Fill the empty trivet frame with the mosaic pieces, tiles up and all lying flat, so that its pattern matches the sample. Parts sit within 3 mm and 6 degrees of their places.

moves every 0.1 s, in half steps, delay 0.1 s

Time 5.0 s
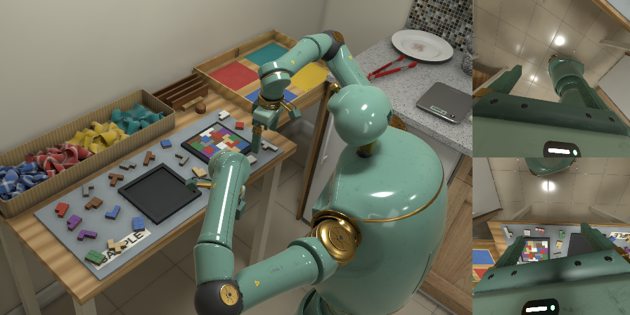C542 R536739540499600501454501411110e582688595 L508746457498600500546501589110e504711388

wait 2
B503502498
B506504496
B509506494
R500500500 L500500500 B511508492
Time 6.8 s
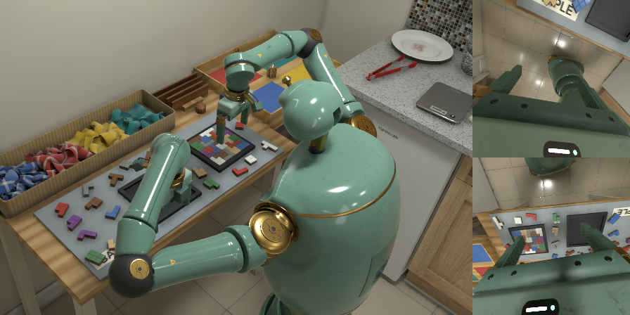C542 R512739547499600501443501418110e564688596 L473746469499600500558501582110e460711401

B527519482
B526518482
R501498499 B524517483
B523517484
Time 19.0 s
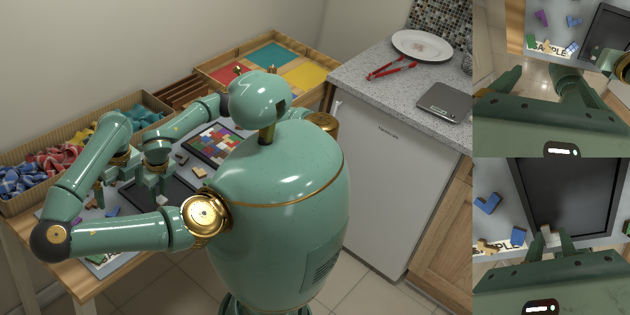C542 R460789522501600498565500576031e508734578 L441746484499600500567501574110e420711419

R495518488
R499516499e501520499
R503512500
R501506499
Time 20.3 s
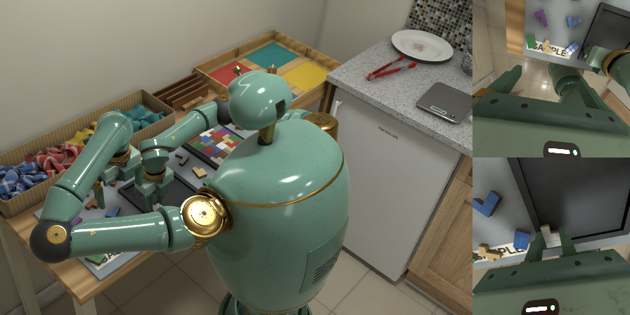C542 R459794519501600498568501573031e507739574 L442746484499600500567501574110e420712419

R500508497
R500506497
R501504499
R503502497
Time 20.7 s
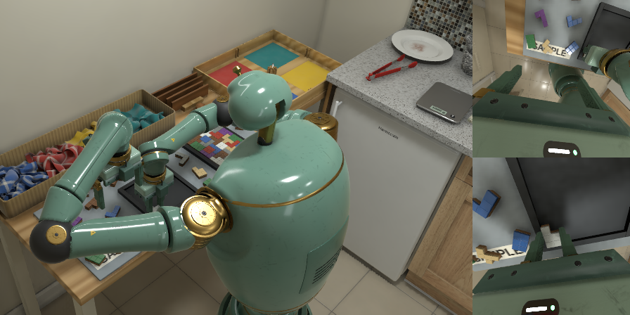C542 R459796519501600498568501573031e507740574 L442746484499600500567501574110e420712419

hold
R501500499
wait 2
R500500500
R499500499
R499500499
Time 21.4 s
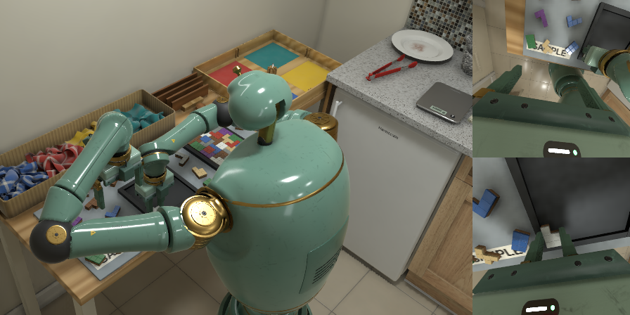C542 R459797519501600498568501573031e507740574 L442746484499600500567501574110e420712419

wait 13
R500500497
hold
R500500497501500501497
R502500496501500501497
R502500496500500500497
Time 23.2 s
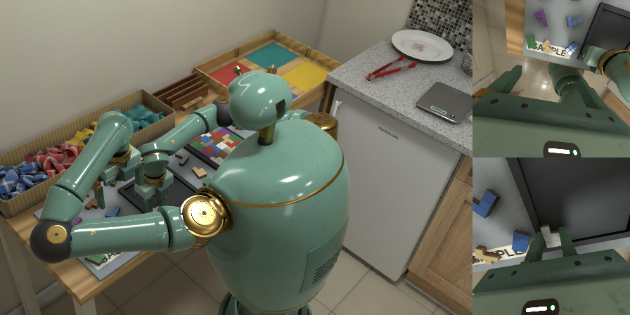C542 R459797519500600498568501573031e506740573 L442746484499600500567501574110e420712419

hold
R500500497500500500497
R500500497500500500497
hold
R500500497500500500497
R502500496500500500497
hold
hold
R501498499
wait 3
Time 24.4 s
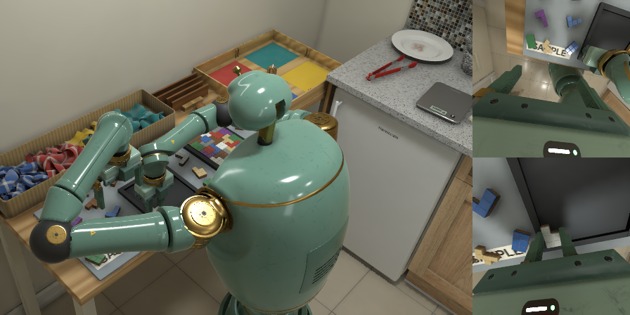C542 R459797518501600499568500573031e506740573 L441746484499600500567501574110e420712419

R501500499500500500515
R500500497500500500508
hold
hold
hold
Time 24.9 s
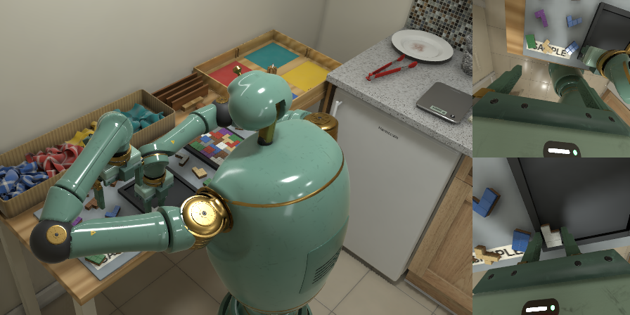C542 R459797518501600499568500573039e506740573 L442746484499600500567501574110e420712419

hold
R500498500
R500494500
R500488500
R501482499
R501480499
R501480499
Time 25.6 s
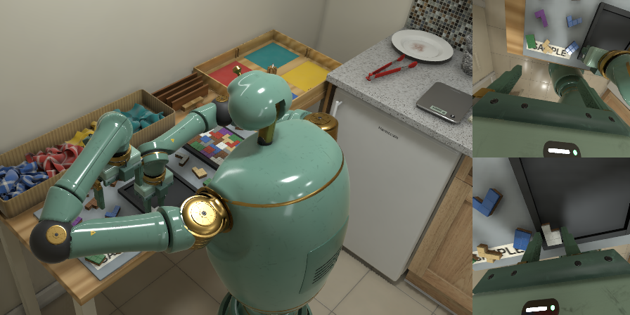C542 R459795518501600499568501573039e506739573 L442746484499600500567501574110e420712419

R501482501
hold
hold
hold
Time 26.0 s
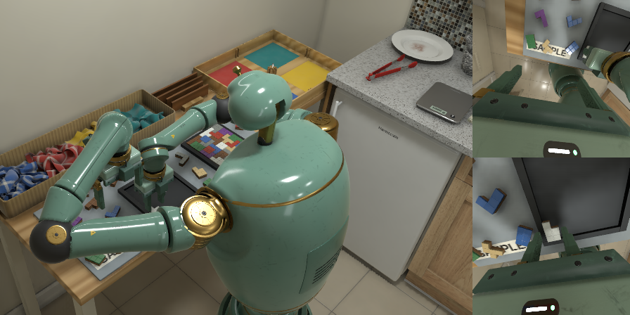C542 R459791518501600499568501573039e506737574 L442746484499600500567501574110e420712419

hold
hold
R508486512500498500500
R518474526500496500500
R527470545500492500500
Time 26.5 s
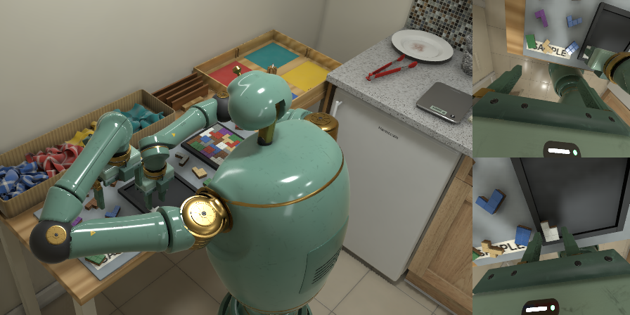C542 R460789521501600499567500574039e507735576 L441746484499600500567501574110e420712419

R536476559500490500500
R543484569500488500500
R547490576500486500500
R548494578499486499500
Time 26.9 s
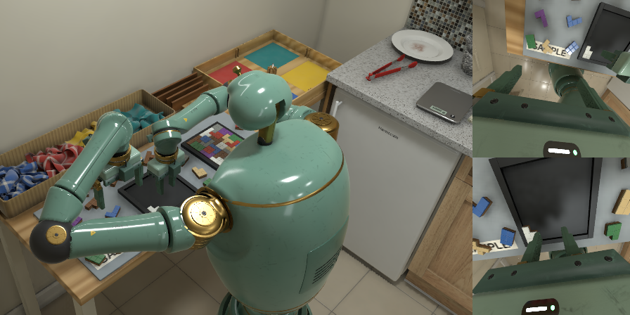C542 R469785535500600499561501580039e517732589 L442746484499600500567501574110e420712419

R551498578500486497500
R552500579501486499500
R552500579501486499500
R550500579500486500500e577498550
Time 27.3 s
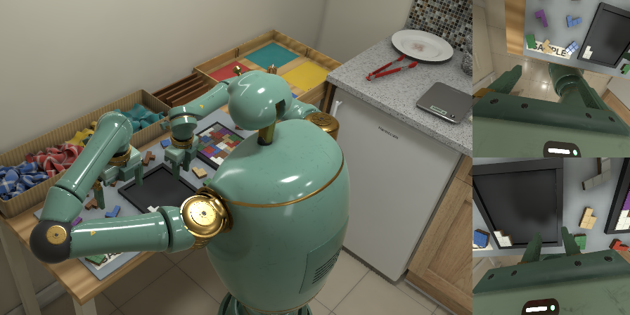C542 R478785549500600499553501585039e527730599 L441746484499600500567501574110e420712419

R550500579500486500500
R550500579501486499500
R550500579501486499500
R550500579500486497500
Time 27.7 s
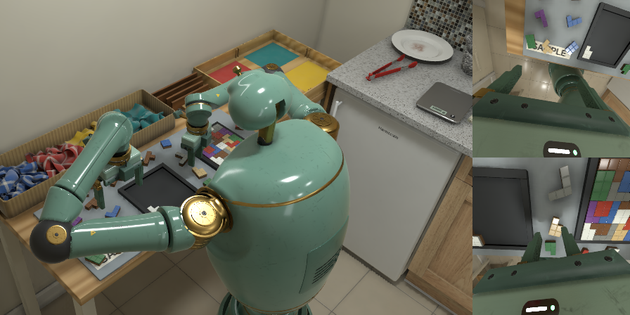C542 R489785568500600499543501590039e548729610 L442746484499600500567501574110e420712419

R551498578500486497500
R551498578500488500500
R551500578500488500500
R552500579501486499500
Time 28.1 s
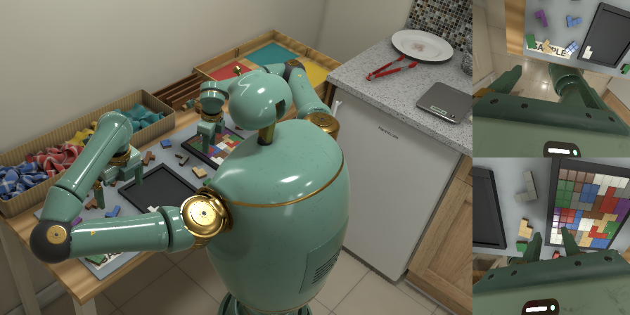C542 R500785584501600498534501594039e566727614 L442746484499600500567501574110e420712419

R552498579501486499500
R552498579500486500500
R551500581500486500500
R551500581501486499500
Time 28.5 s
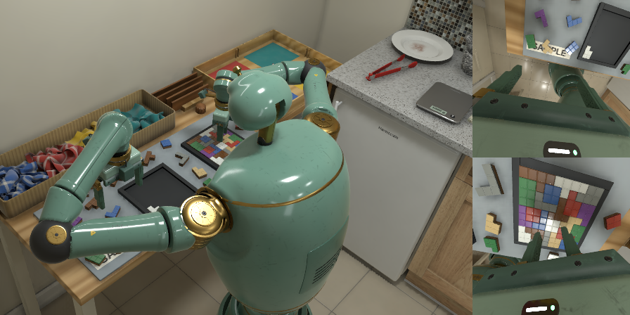C542 R510785599501600498525502597039e578725615 L442746484499600500567501574110e420712419

R551498578501486499500
R551500578501486499500
R548504578500488500500
R545512575500488500500
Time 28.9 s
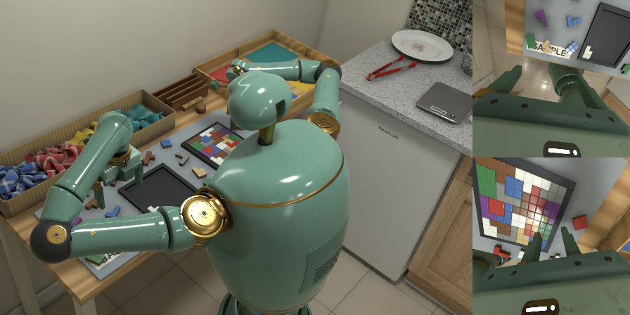C542 R521786618501600498514501599039e593725612 L442746484499600500567501574110e420712419

R540520566503488500500
R531526550503492500500
R521528535501494499500
R512524519
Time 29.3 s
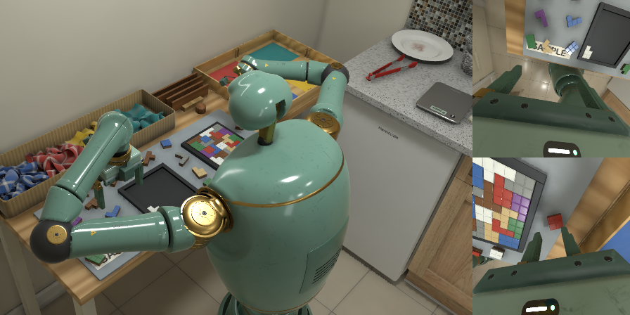C542 R528791629502600499508501600039e597726611 L442746484499600500567501574110e420712419

R503516506
R500510500501500501500
R500506500
hold
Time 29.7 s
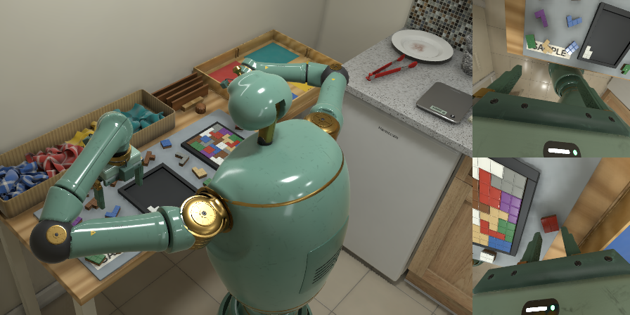C542 R528793630501600499507501600039e597727611 L442746484499600500567501574110e420712419

hold
hold
L499504499500506500460
L497508500500514500460
L493512501500522500460
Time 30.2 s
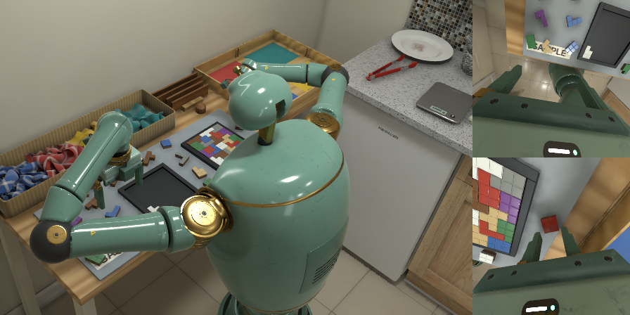C542 R528794630501600499507501600039e597727611 L441747484499600500569501572083e420712419

L490516504500528500460
L487518504500534500466
L487520504500536500500
L487522504501538501500
